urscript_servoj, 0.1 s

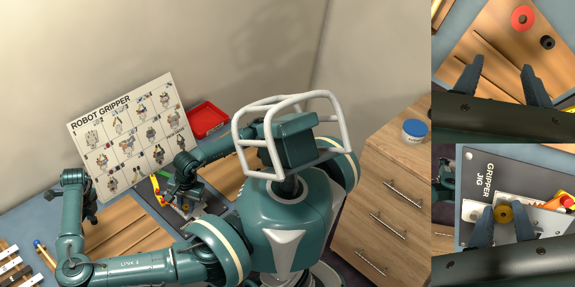R joints 69 9 -81 100 -109 99 152, 365 42 58, 0 0 -100, 89 46 0, 26. L joints 83 60 -84 94 -93 90 -115, 479 337 108, 0 0 -100, 51 -86 0, 52. Torso joints 379. Base. Camera -429 694 1386, 51 -49 -71, -67 -74 3
servoj([1.2084, 0.1485, -1.4192, 1.7533, -1.9093, 1.7239, 2.6465]) # right
rq_move(195) # right
servoj([1.4532, 1.0513, -1.4695, 1.6478, -1.6272, 1.5786, -2.0144]) # left
rq_move(134) # left
set_torso([0.379])
set_base([0.000, 0.000, 0.0000])

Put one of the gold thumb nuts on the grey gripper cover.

servoj([1.2061, 0.1515, -1.4212, 1.7521, -1.9125, 1.7206, 2.6428]) # right
rq_move(161) # right
